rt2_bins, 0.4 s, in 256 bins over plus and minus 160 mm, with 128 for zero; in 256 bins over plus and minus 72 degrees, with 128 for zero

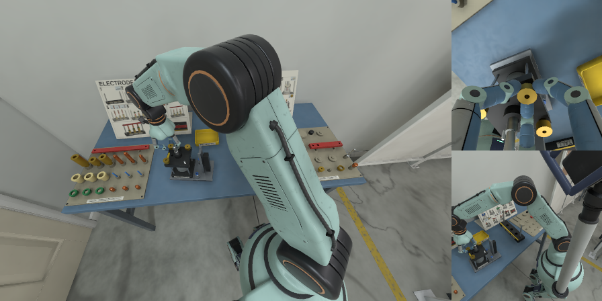R 492 236 1008, 0 0 -100, 21 -98 0, 19, tips 0 -17 146, 15 8 146, -15 9 146. Base. Head -24 54. Camera 39 180 1520, 53 -24 -81, -41 -91 0

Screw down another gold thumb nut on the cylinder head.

0 128 128 129 128 128 128 230 128 116 134 146 136 138 115 139 137 128 128 128 128 128
